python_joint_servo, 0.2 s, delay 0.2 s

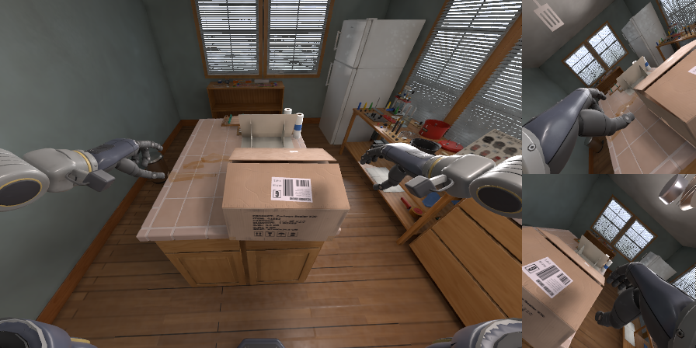R joints 96 97 -73 122 83 -41 25, 468 -297 1365, 42 9 -90, 88 18 43, 60, tips 15 9 124, 21 84 125, 4 84 125, -13 85 122, -27 87 109. L joints 96 100 -72 120 86 -40 25, 471 298 1376, 43 -9 -90, -88 18 -43, 34, tips 57 -35 119, 18 -112 120, 4 -56 109, -10 -41 88, -17 -40 69. Torso joints 803. Base. Head 0 41. Camera 116 0 1672, 75 0 -66, 0 -100 0
right.servo_j([1.682, 1.697, -1.278, 2.122, 1.449, -0.708, 0.430])
right.gripper.move(0.060)
right.move_thumb(0.015, 0.009, 0.124)
right.move_index(0.021, 0.084, 0.125)
right.move_middle(0.004, 0.084, 0.125)
right.move_ring(-0.013, 0.085, 0.122)
right.move_little(-0.027, 0.087, 0.109)
left.servo_j([1.681, 1.742, -1.264, 2.101, 1.494, -0.697, 0.428])
left.gripper.move(0.034)
left.move_thumb(0.057, -0.035, 0.119)
left.move_index(0.018, -0.112, 0.120)
left.move_middle(0.004, -0.056, 0.109)
left.move_ring(-0.010, -0.041, 0.088)
left.move_little(-0.017, -0.040, 0.069)
torso.move(0.803)
base.move(0.000, 0.000, 0.000)
head.move(0.001, 0.721)

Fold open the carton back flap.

right.servo_j([1.682, 1.698, -1.277, 2.122, 1.448, -0.709, 0.431])
left.servo_j([1.681, 1.742, -1.264, 2.101, 1.495, -0.697, 0.426])
left.gripper.move(0.028)
left.move_thumb(0.061, -0.101, 0.074)
left.move_index(0.027, -0.143, 0.097)
left.move_middle(0.004, -0.148, 0.108)
left.move_ring(-0.017, -0.138, 0.105)
left.move_little(-0.042, -0.115, 0.092)
head.move(0.001, 0.720)
